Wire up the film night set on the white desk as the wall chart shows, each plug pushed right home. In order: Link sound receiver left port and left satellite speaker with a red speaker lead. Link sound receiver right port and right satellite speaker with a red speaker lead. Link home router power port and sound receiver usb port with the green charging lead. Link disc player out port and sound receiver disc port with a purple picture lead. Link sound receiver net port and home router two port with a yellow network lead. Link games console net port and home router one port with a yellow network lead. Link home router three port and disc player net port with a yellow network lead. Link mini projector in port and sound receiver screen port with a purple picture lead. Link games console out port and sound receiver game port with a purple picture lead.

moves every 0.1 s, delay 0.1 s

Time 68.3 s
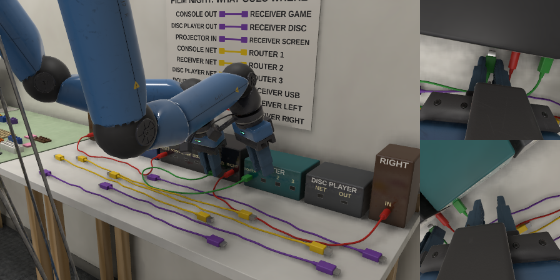C517 R533591478529594517546502411025e467545405 L503602505521594527579500439016e414536469

hold
L500502499
hold
hold
hold
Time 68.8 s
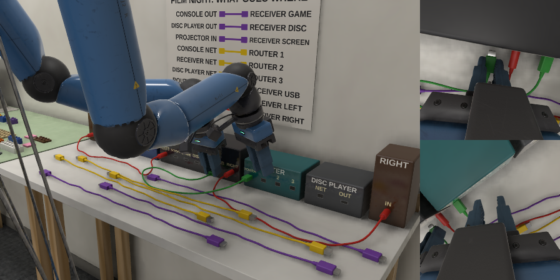C517 R533591478529594517546502411025e467545405 L502602505521594527579500439016e414536469

L499501501
L499500502500500501500
L500500504
L501501504
L502501504
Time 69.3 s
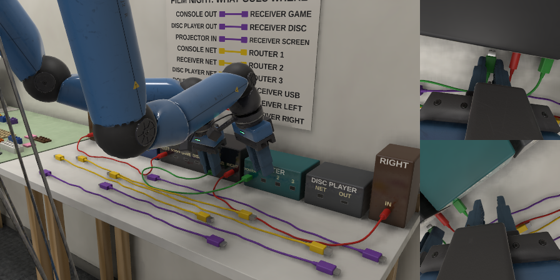C517 R533591478529594517546502411025e467545405 L502602506520594527579500439016e414536470

L503501504
L503502504
L503501505
L505501507
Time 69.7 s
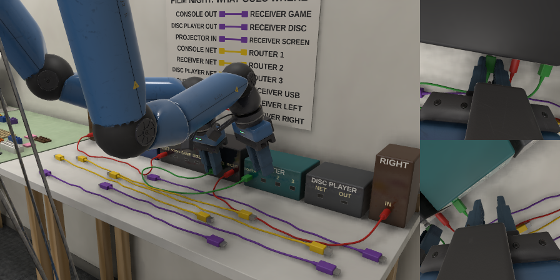C517 R533591478529594517546502411025e467545405 L503602507520594527579501439016e415535470

L506501508
L507501510
R501503501 L508501511
R501503502 L501503502500500500500
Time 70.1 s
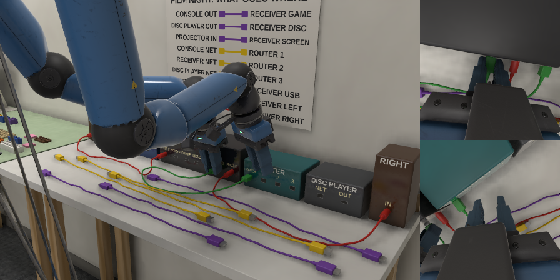C517 R533591478529594517546502411025e467545405 L503602507519595525579501439016e417534471

L501502502501500499500
hold
hold
hold
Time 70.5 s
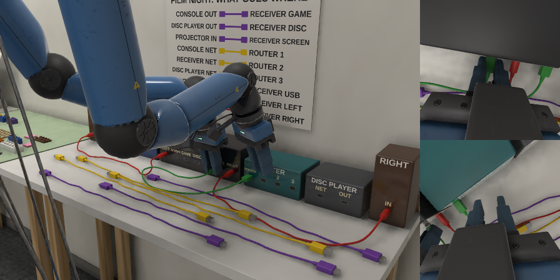C517 R533591479529594517546502411025e467545405 L503602507518595525579501439016e416535471

hold
L500500498503500496500
L497500493504500495500
L496502492
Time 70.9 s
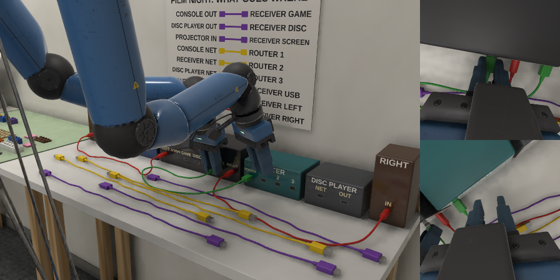C517 R533591479529594517546502411025e467545405 L503601507521594527579500439016e415535470

hold
R500501499
hold
L501502501
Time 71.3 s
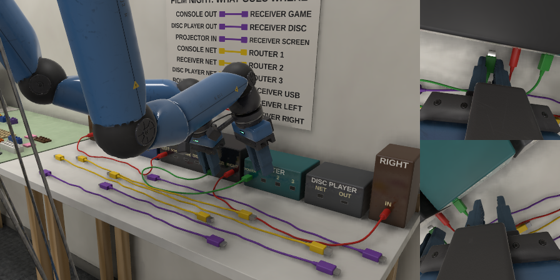C517 R533591479529594517546502411025e467545405 L502601505523593529579499439016e412537469

L502502504499500501500
L503502506
L503502504499500501500
hold
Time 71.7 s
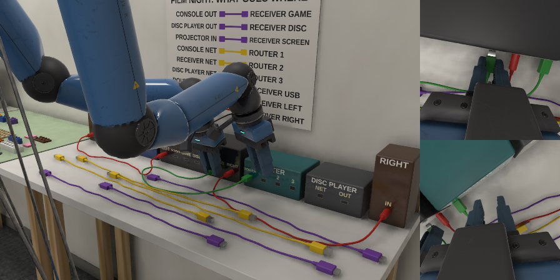C517 R533591478529594517546502411025e467545405 L503602506522594528579499439016e414536470

hold
hold
L500501500
L501501501
L502502502
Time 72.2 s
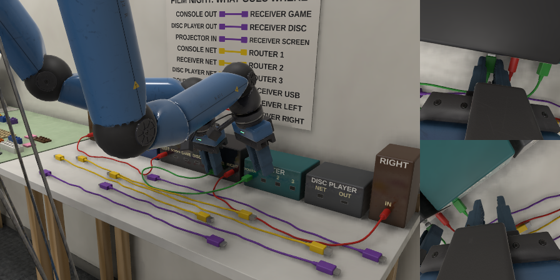C517 R533591478529594517546502411025e467545405 L503602507521594527579500439016e415535470

L502501503
L502501503
hold
hold
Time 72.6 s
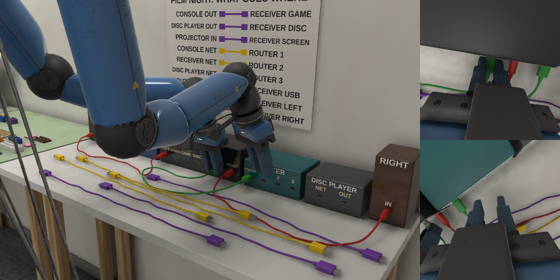C517 R533591478529594517546502411025e467545405 L504602507521594527579500439016e415535470

hold
L502501502
hold
L502502503
hold
hold
L502501502
hold
hold
L502501503
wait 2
L503501504500500500500
